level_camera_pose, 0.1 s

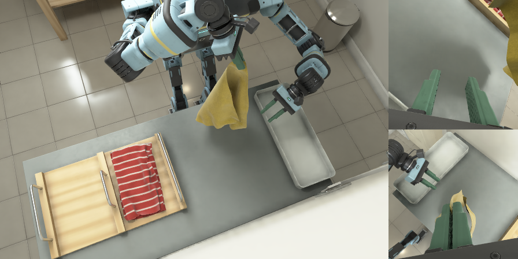R 158 697 459, 49 83 -25, -28 -12 -95, 2. L 334 1067 465, -66 61 -44, -69 -26 68, 35. Base. Camera 1205, 4 94 35, 100 -4 0
R540674365549583475472488405002 L584767366434561456431474568035 B500500500

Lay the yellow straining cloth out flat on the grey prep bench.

R539674365549583475472488405000 L582765367425555462442475577035
